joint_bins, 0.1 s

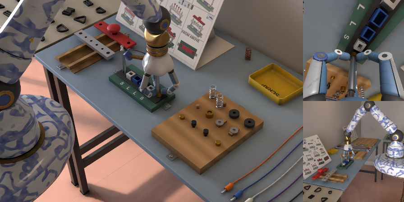R joints 7 38 0 107 -1 36 -5, 501 -49 38, -3 0 -100, 100 -2 -3, 17, tips 0 -18 132, 14 8 132, -14 7 131. Torso joints 534. Base. Camera -204 -871 988, 47 57 -67, 74 -67 -5

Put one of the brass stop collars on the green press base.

128 128 128 128 128 128 128 25 128 126 129 130 129 129 126 129 129 128 128 128 128
